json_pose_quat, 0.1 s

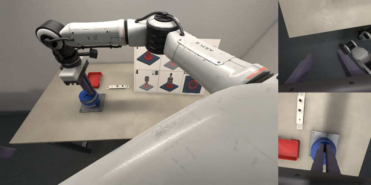R 509 20 108, 0 0 -100, -88 47 0, 7. L 362 300 173, 0 0 -100, -48 -88 0, 75. Base. Head -30 53. Camera 134 -37 492, 52 -30 -80, -50 -86 0
{"right": {"position": [0.509, 0.020, 0.108], "rotation": [0.002, 0.516, -0.857, -0.001], "gripper": 0.007}, "left": {"position": [0.362, 0.300, 0.173], "rotation": [0.001, -0.969, 0.249, 0.000], "gripper": 0.075}, "base": [0.000, 0.000, 0.000], "head": [-0.527, 0.926]}

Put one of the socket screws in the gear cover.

{"right": {"position": [0.509, 0.021, 0.104], "rotation": [0.002, 0.517, -0.856, 0.000], "gripper": 0.000}, "head": [-0.526, 0.925]}
